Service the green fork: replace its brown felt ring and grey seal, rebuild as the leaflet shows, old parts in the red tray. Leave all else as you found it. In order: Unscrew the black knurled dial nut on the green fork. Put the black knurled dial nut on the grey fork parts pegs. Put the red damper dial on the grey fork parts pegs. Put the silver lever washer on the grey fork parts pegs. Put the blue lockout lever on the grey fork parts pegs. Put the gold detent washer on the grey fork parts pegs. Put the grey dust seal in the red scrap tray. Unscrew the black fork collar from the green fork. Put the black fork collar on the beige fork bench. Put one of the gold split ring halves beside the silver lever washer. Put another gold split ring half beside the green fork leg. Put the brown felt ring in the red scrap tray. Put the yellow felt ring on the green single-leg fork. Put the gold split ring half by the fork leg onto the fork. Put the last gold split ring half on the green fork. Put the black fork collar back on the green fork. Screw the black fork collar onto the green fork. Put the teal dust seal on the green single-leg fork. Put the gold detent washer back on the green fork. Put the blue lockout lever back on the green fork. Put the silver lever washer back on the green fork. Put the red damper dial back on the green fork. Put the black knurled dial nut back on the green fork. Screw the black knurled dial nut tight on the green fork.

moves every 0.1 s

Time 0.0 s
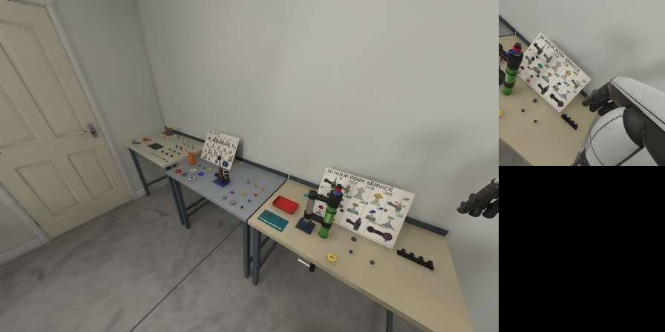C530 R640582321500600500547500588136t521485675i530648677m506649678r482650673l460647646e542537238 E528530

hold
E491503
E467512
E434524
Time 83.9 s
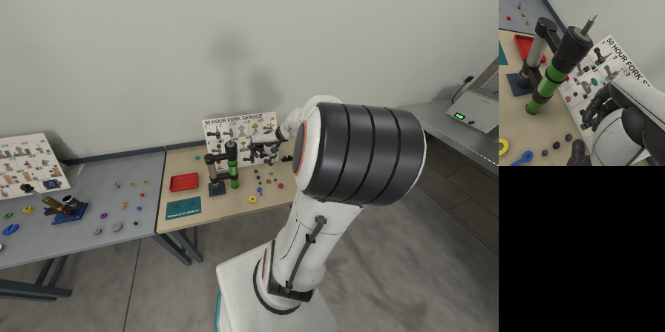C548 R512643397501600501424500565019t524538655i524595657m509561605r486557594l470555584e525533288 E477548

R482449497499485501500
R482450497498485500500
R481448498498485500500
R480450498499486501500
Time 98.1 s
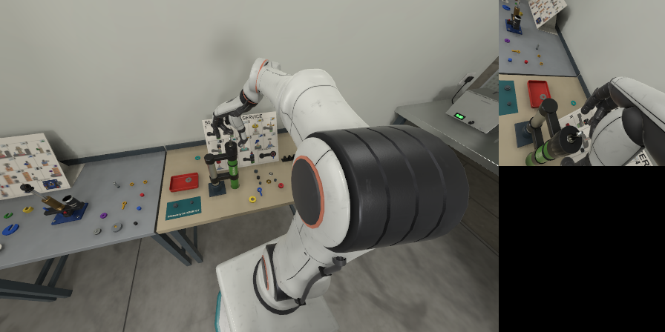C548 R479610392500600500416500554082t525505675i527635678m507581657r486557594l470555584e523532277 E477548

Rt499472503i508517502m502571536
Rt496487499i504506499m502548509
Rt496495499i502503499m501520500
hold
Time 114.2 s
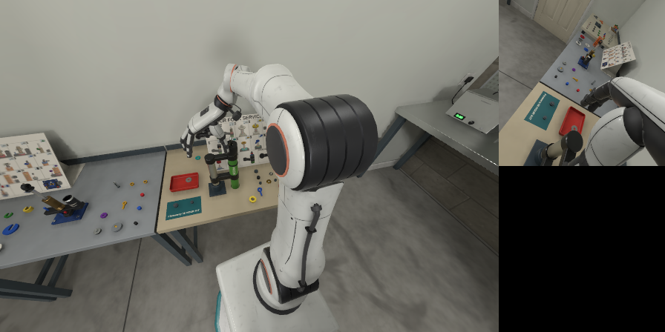C548 R459617382500600501401500487132t527493677i533646678m509646678r486557594l469555585e519534295 E477548

R524500508t499494498
R518500515t497499500
R512500522t494501500
R506500518t491503500
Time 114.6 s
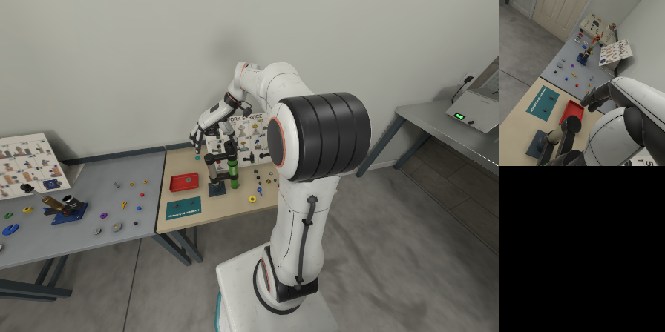C548 R466617389500600500401500488136t533484675i533646678m509646678r486557594l469555585e519534298 E477548

R501500509t487506501
Rt487509502
Rt488510502
Rt492512503i500499501
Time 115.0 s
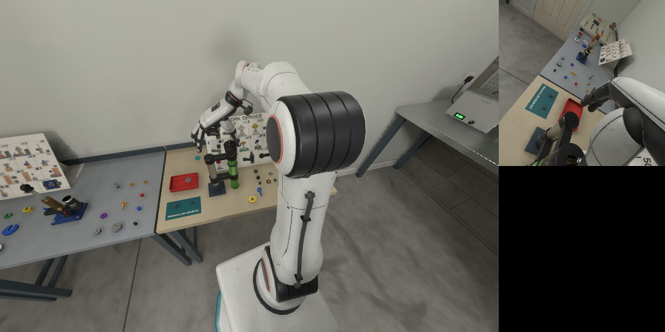C548 R466617390500600500401500487136t518482674i533647678m509646678r486557594l469555585e519535300 E477548

R501500499t500511504i500492501m500494500
R507500500t503510503i500487500m500489500
R516500501t504508503m500488500
R525501503t503504501i500492499m500488500
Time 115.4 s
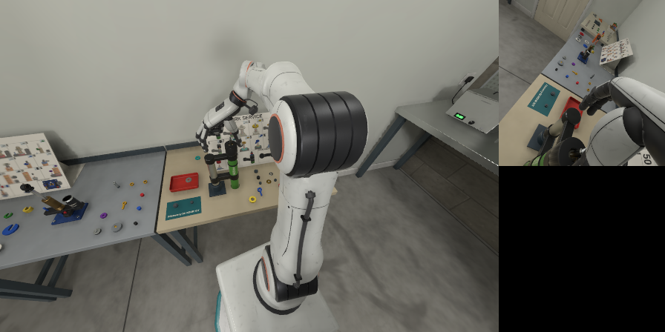C548 R471617391500600500401500487123t520490677i533633678m509634678r486557594l469555585e520535300 E477548

R526501503i500489500m500488500
R521501502i500487500m500488500
R513501501i500487500m500488500
Rt500504501i501500500m500500499
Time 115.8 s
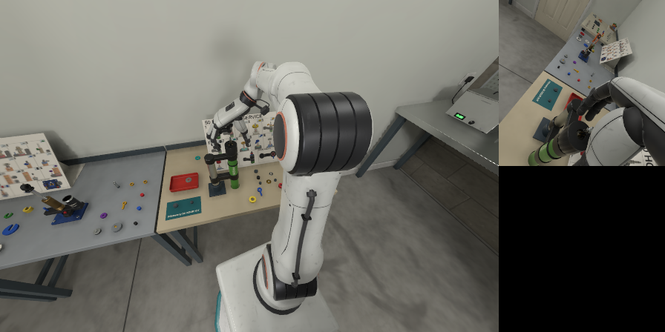C548 R479618392500600500401500487107t521490676i533617678m509618678r486557594l469555585e521535300 E477548

Rt500519502i500496500m500496499r500500498l501501498
Rt500503500i500496500m500496500r499500500l501500500
Rt500503499r500500501
Ri500495500m500496501r500500501l500500501
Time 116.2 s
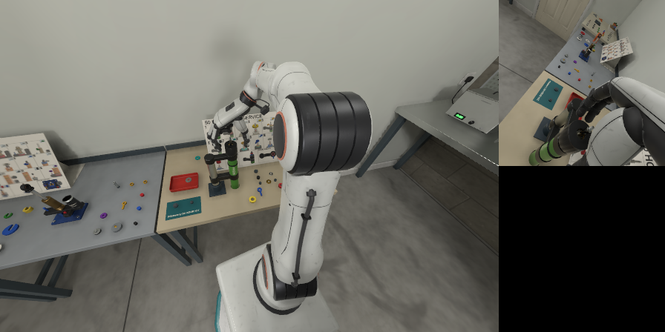C548 R479618392500600500401500487095t521499677i533614678m509615678r486557594l470555584e521535300 E477548

Rt500503499i500495500m500495500
Rt500504500i500495500m500495500
Rt500506500i500495500m500495500
Rt500506500i500495500m500495500
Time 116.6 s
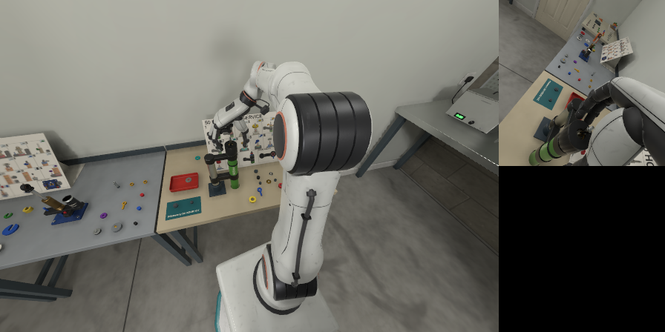C548 R479618392500600500401500487082t522505677i533607678m509608678r486557594l470555585e521535300 E477548

Rt500506500i500495500m500495500
Rt500506500i500495500m500495500
Rt500507500i500495500m500495500
Rt500507500i500495500m500495500
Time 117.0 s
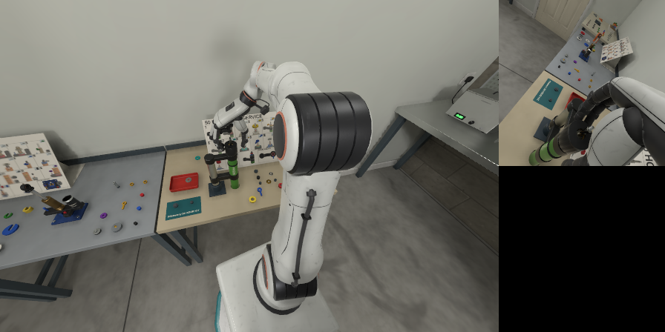C548 R479618392500600500401500487067t522513677i533601678m509601678r486557594l470555585e521535300 E477548

Rt500507500i500495500m500495500
Rt500507500i500495500m500495500
Rt500507500i501500500m500495500
Rt500507500i500501500m500500499
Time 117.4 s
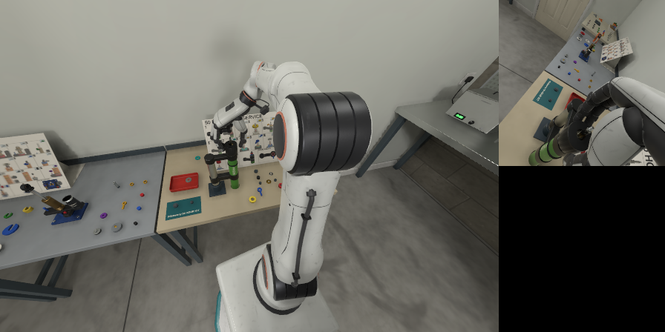C548 R478618392500600500401500487055t522522677i534598678m509597678r486557594l470555585e521535300 E477548

Rt500507500m500501500
Rt500506500
Rt500506500
Rt500506500
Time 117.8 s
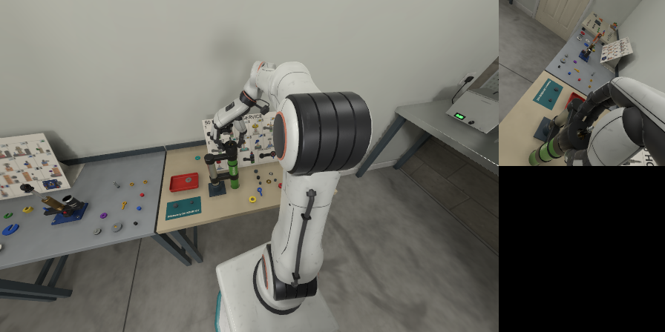C548 R479618392500600500401500487049t522529677i534599678m509599678r486557594l470555585e521535300 E477548

Rt500506499i500497499m500497499
Rt500512498i499493499m500493498r500500496l500501497
Rt501517497i499490498m500490497l501501496
Rt501517497r500500496l501501496
Rt501518497i499490498m500490497r500500496l501501496
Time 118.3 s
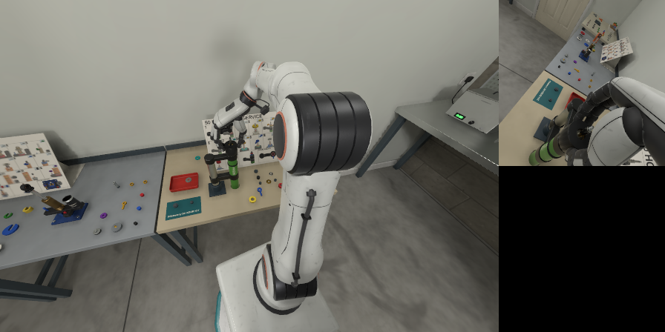C548 R479618392500600500401500487046t522530677i534597678m509597678r486557590l470557581e521535300 E477548

Rr500500496
Ri499491498r500501496l500501497
Rt501519496r500501496l500501497
R501496499
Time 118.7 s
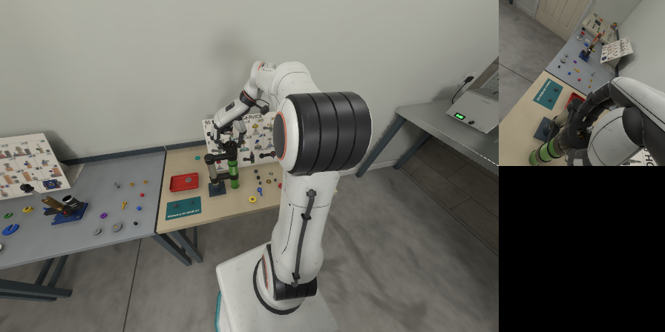C548 R479618392500600500401500487046t522530677i534597678m509597678r486558584l470558576e521535300 E477548

R501490499r499501496l500501497
R501482499
R500474499
R500470499r500502498l500500499
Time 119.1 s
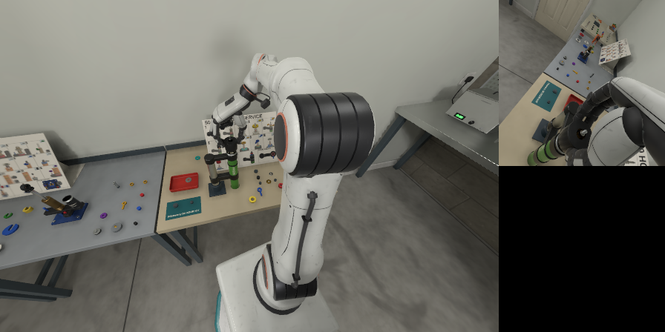C548 R479611391500600500401500487045t522530677i534597678m509597678r486559581l469559573e521535299 E477548

R500469499
R501469499
R501469499
R506471501500503500500
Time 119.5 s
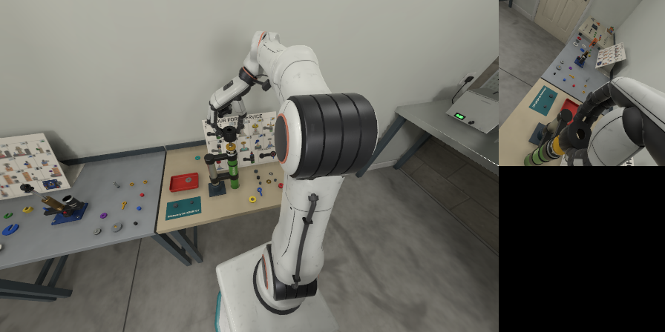C548 R479597391500600500401500487045t522530677i534597678m509597678r486560579l469559573e521534298 E477548

R516475503500508500500
R527483504500512500500
R535492505500515500500
R536502506500518500500
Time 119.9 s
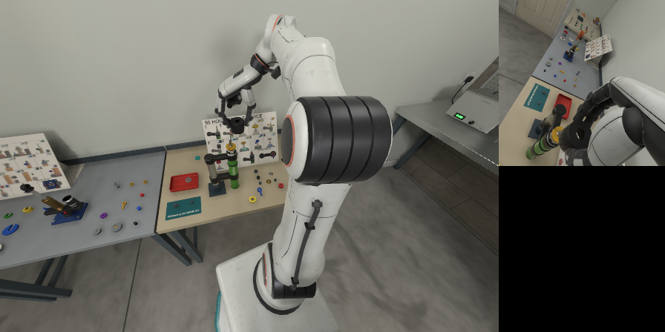C548 R489590394500600500400500504045t522530677i534597678m509597678r486560579l469559573e523534295 E477548

R531512505500518500500
R523521504500517499500
R516527503500518499500
R509530501501518499500t502519496r499501500
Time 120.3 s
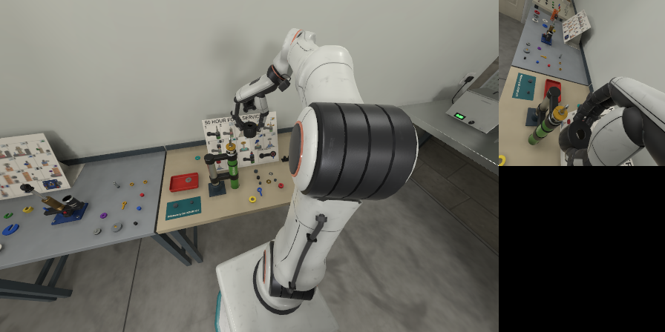C548 R500598396500600499405500531045t522530677i534597678m509597678r486560579l469559573e524533288 E477548

R505533499501518499500
R502533499502517500500
R500535499502517500500
R499539499501518499500
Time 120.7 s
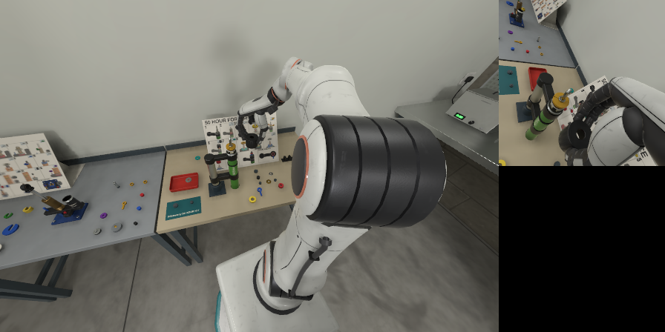C548 R501613396500600499417500555045t522530677i534597678m509597678r485561580l469559573e523532281 E477548

R499543499501518499500
R499547499502514500500
R499550499502507500500
R500552499
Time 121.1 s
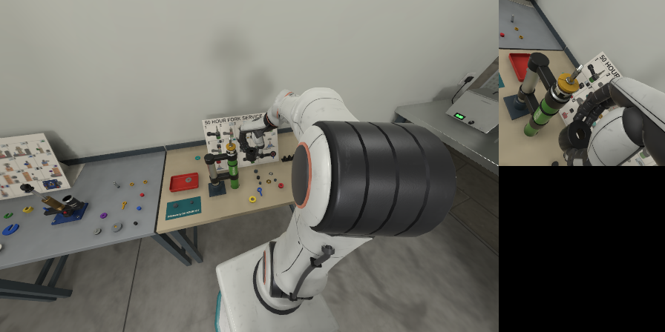C548 R501634396500600499429501571045t522530677i534597678m509597678r485561580l469559573e523532281 E477548

R500553500
R499553499501500500500
R499554499
R500554499
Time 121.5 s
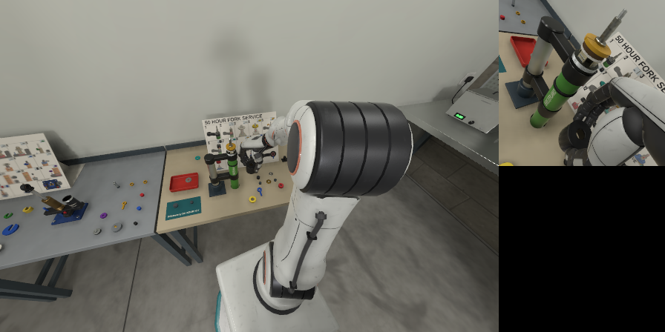C548 R501657396500600499430501571045t522530677i534597678m509597678r485561580l469559573e524533292 E477548

R500554499
R500547499
R500537499
R500525499
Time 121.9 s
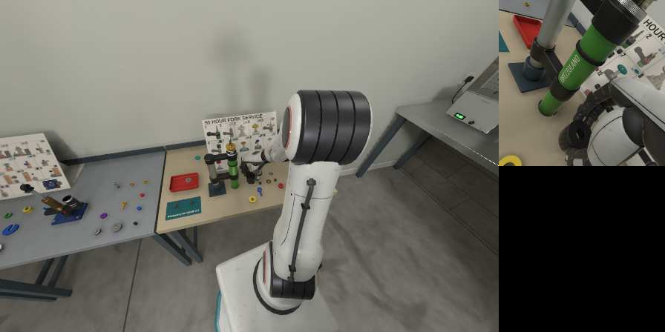C548 R501677396500600499430501571045t522530677i534597678m509597678r485561580l469559573e525537307 E477548

R499515498
R499507498
hold
hold
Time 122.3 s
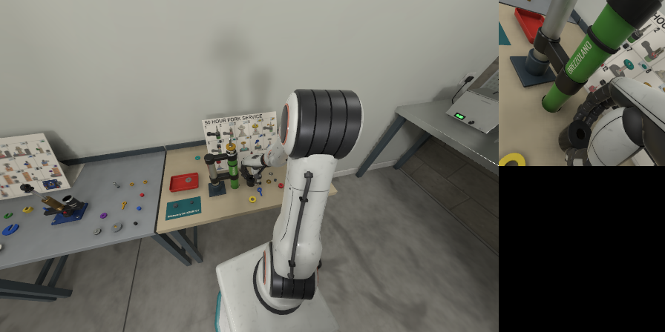C548 R501681396500600499430500571045t522530677i534597678m509597678r485561580l469559573e525538310 E477548

hold
Rt501509499i499495499m500495499
Rt501500500i500499500m500499500
Rt500499500i500501500m500501500
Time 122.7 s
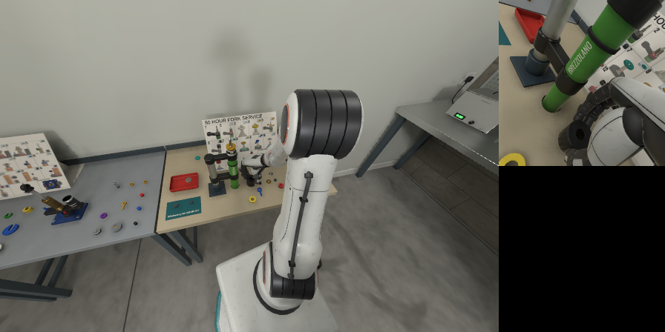C548 R501681396500600500430500571048t523528677i534597678m509597678r485561580l469559573e525538310 E477548

Rt500499500i500502500m500502500
Rt500499500i500502500m500503500
Rt500498500i500503500m500503500
Rt499493500i500510500m500510500r500497504l501498503
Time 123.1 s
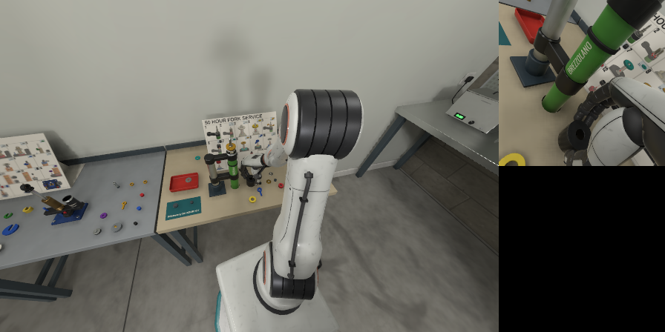C548 R501681396500600500430500571054t522526677i534601678m509601678r485561580l469559573e525538310 E477548

Rt499491500i499512500m500512500r501496505l501497505
Rt499495500r500498508l501498507
Rt500499500r500499506
hold
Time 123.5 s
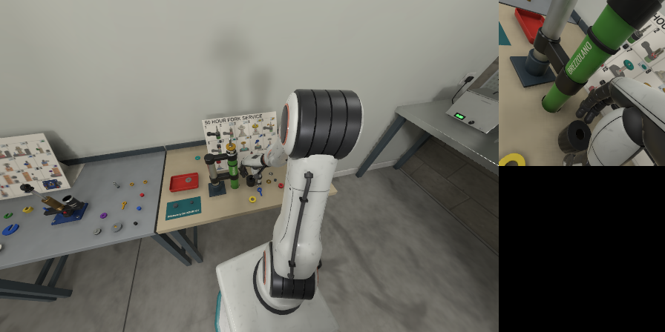C548 R501681396500600500430500571071t521520677i533612678m509612678r486557589l469556580e525538310 E477548

Rr500500503l500500502
Rr500500503l500500502
Rr500500503l501500502
R500497500r500500503l501500502
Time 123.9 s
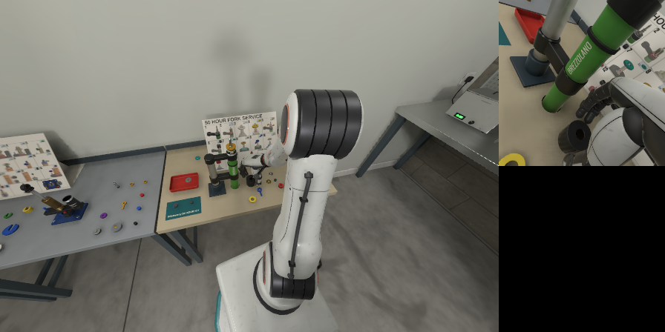C548 R501681396500600500430500571071t522520677i533612678m509612678r486557592l469556583e525538310 E477548

R500494500
R500488499l500499502
R500480499
R500469499
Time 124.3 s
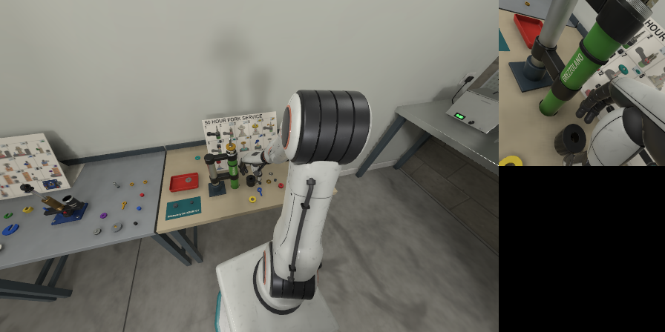C548 R501675396500600500430500571071t522520677i533612678m509612678r486557594l469555585e525536306 E477548

R501456500
R501448499l501500500
R500446499
R500446500
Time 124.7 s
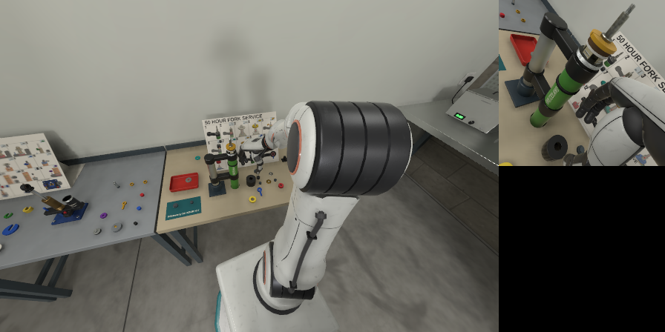C548 R501653396500600501430499571071t522520677i533612678m509612678r486557594l470555585e524533291 E477548

R500446500
R501446500
R500446499499499500500
R500446499499496500500
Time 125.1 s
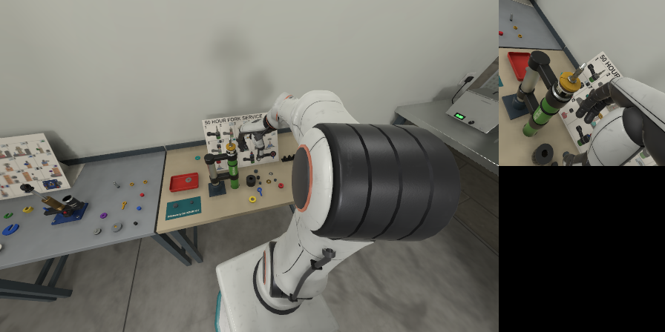C548 R501629396500600501429499570071t522520677i533612678m509612678r486557594l470555585e523532279 E477548

R500447500499491500500
R500447500499488500500
R497448500499486500500
R491453498499486500500
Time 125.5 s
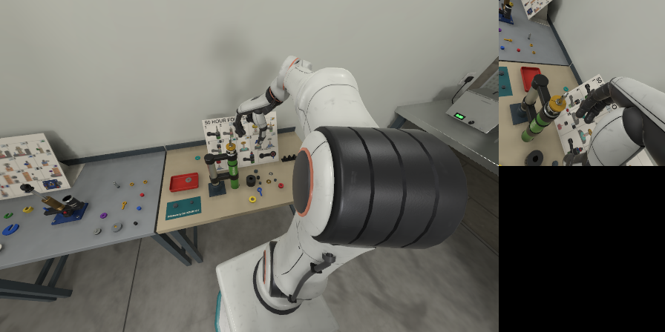C548 R500607396500600502417499556071t522520677i533612678m509612678r486557594l470555585e523532278 E477548

R482462497498487500500
R471474496498487500500
R461488494499487500500
R460501493499489500500
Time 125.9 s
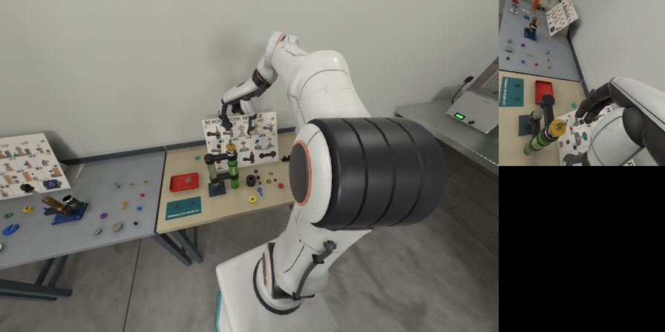C548 R486598393501600500408501539071t522520677i533612678m509612678r486557594l470555585e523532281 E477548

R467512494500492501500
R480520496500495502500
R491526498
R498522500500499501500
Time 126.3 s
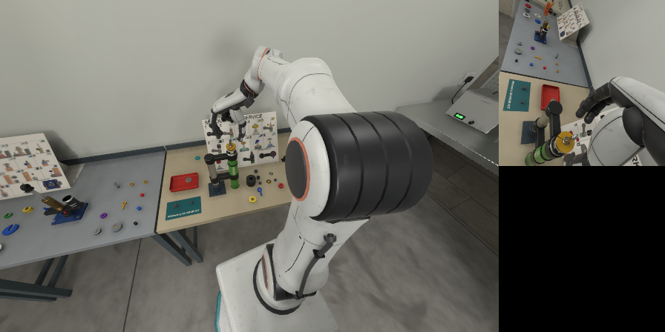C548 R479607392501600500406501533071t522520677i533612678m509612678r486557594l470555585e523532284 E477548

R501511500
hold
hold
R500499499
Rt500499500i500502500m500499499
